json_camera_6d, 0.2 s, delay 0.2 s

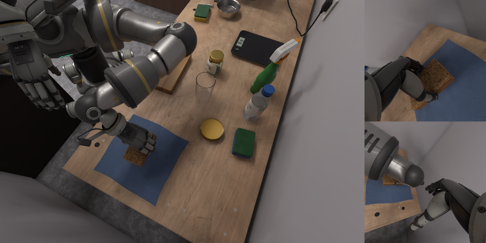R -302 -82 449, -1 43 90, 32 86 -40, 81, tips 13 -10 103, 18 89 104, 3 90 105, -11 90 102, -24 88 86. L -137 83 593, 2 37 93, -90 -40 17, 56, tips 14 -5 105, 17 -74 105, 3 -74 105, -11 -73 102, -23 -73 92. Camera 632, 1 -43 -90
{"right": {"position": [-0.302, -0.082, 0.449], "rotation": [0.946, -0.289, 0.149, 0.325, 0.856, -0.402], "gripper": 0.081, "thumb": [0.013, -0.010, 0.103], "index": [0.018, 0.089, 0.104], "middle": [0.003, 0.090, 0.105], "ring": [-0.011, 0.090, 0.102], "little": [-0.024, 0.088, 0.086]}, "left": {"position": [-0.137, 0.083, 0.593], "rotation": [-0.435, 0.839, -0.326, -0.900, -0.399, 0.173], "gripper": 0.056, "thumb": [0.014, -0.005, 0.105], "index": [0.017, -0.074, 0.105], "middle": [0.003, -0.074, 0.105], "ring": [-0.011, -0.073, 0.102], "little": [-0.023, -0.073, 0.092]}}

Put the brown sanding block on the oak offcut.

{"right": {"position": [-0.302, -0.082, 0.449], "rotation": [0.946, -0.289, 0.149, 0.325, 0.856, -0.402], "gripper": 0.081, "thumb": [0.013, -0.010, 0.103], "index": [0.018, 0.089, 0.104], "middle": [0.003, 0.090, 0.105], "ring": [-0.011, 0.090, 0.102], "little": [-0.024, 0.088, 0.086]}, "left": {"position": [-0.134, 0.067, 0.581], "rotation": [-0.435, 0.840, -0.325, -0.900, -0.399, 0.173], "gripper": 0.042, "thumb": [0.013, -0.031, 0.101], "index": [0.017, -0.059, 0.104], "middle": [0.003, -0.065, 0.104], "ring": [-0.011, -0.069, 0.102], "little": [-0.023, -0.071, 0.092]}}
